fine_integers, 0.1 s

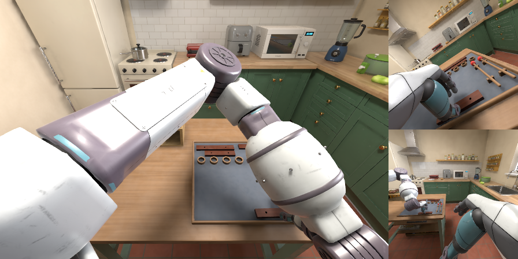R 401 -551 1152, -7 55 -83, 92 36 15, 119, tips 21 -13 152, 30 130 154, 6 130 155. L 594 -1 848, 19 17 -97, -72 -65 -26, 31, tips 21 -32 153, 34 -84 155, 9 -84 155. Base. Head 40 38. Camera 212 56 1369, 60 51 -61, 65 -76 0
40107,-55114,115201,-14712,-22504,-6181,11900,2131,-1349,15194,2991,12960,15360,577,13029,15451,59403,-71,84795,-26494,11775,-1501,3145,2098,-3227,15343,3379,-8435,15514,874,-8389,15480,0,0,0,7055,6615

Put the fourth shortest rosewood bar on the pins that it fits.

40113,-55106,115207,-14710,-22502,-6181,11900,2125,-1344,15195,2996,12954,15362,572,13023,15453,59554,53,84265,-26496,11777,-1503,3144,2089,-3239,15342,3378,-8440,15512,872,-8361,15477,8,-7,-3,7047,6615
